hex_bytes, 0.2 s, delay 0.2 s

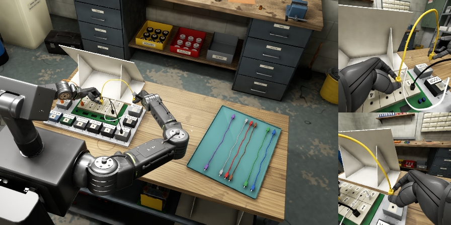R -124 1090 1062, -64 74 20, 29 0 96, 1, tips 13 30 104, 14 49 105, 5 38 53, -8 36 47, -19 35 43. L -299 1109 1065, 64 74 -20, -29 0 -96, 0, tips 13 -31 104, 13 -49 105, 5 -38 53, -8 -36 47, -18 -35 43. Base. Camera 1214, 3 74 67, 100 -5 0

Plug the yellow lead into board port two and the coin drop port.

7D97F5827800800800FF18008008008008008008008008008008008008008008007D17FE82D800800800FFF800800800800800800800800800800800800800800800800800800
